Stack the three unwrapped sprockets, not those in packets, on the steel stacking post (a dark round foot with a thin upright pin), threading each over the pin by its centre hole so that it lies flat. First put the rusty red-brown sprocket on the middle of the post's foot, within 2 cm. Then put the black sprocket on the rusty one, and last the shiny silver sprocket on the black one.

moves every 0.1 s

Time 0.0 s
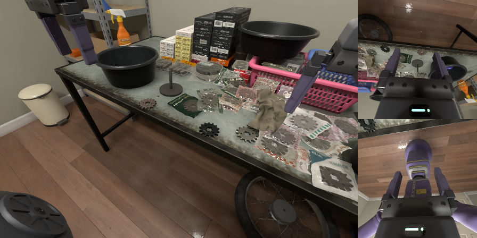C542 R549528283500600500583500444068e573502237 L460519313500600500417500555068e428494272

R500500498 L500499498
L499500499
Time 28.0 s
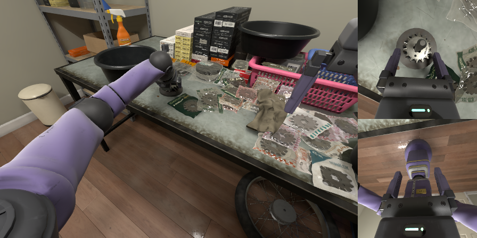C542 R549528283500600500583500444068e573502237 L495571381508575566599500487068e457547305

hold
hold
L500490493
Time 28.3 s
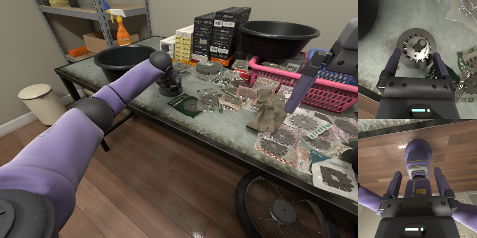C542 R549528283500600500583500444068e573502237 L495571380508575566599501487068e457546305

L499480488
L497474480
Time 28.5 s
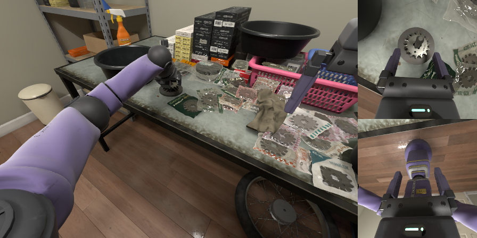C542 R549528283500600500583500444068e573502237 L494565377508574566599501487068e455545305

L496471471
L496469467
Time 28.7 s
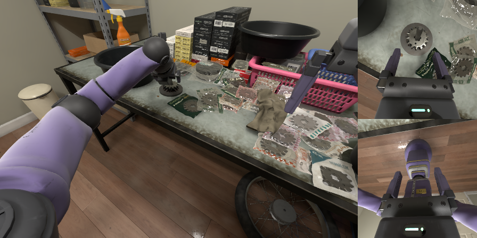C542 R549528283500600500583500444068e573502237 L493559371508574567599501487068e451544304

L496468466
L496468466
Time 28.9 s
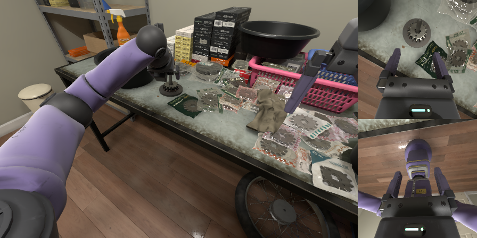C542 R549528283500600500583500444068e573502237 L493552363508574567599500487068e447542304

L496469467
L497475473
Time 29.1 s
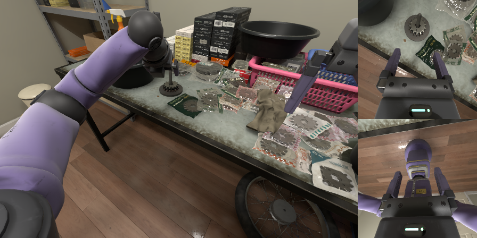C542 R549528283500600500583500444068e573502237 L492546357508574567599500487068e445540303

L498482480
L498490489
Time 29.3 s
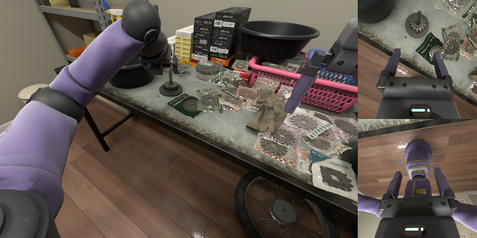C542 R549528283500600500583500444068e573502237 L491542354508574567599500487068e445539303

hold
L500499498
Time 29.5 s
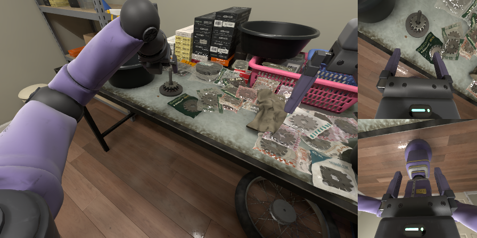C542 R549528283500600500583500444068e573502237 L491542353508574566599500487068e444538303

hold
hold
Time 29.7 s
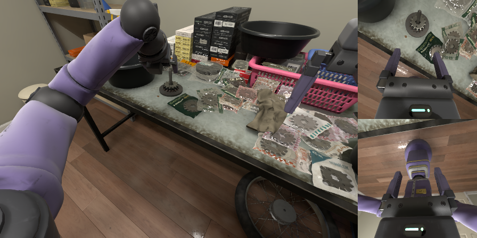C542 R549528283500600500583500444068e573502237 L491542353508574566599500487068e445538303

hold
hold
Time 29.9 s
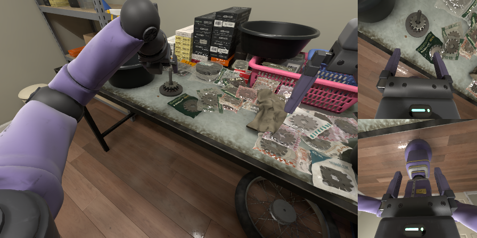C542 R549528283500600500583500444068e573502237 L491542353508574566599500487068e445538303

hold
hold
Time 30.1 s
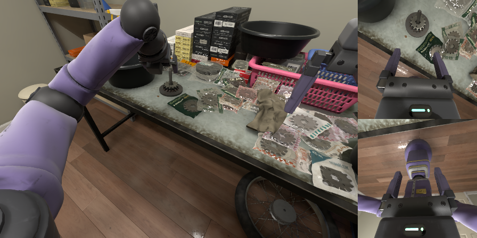C542 R549528283500600500583500444068e573502237 L491542353508574566599500487068e445538303

done
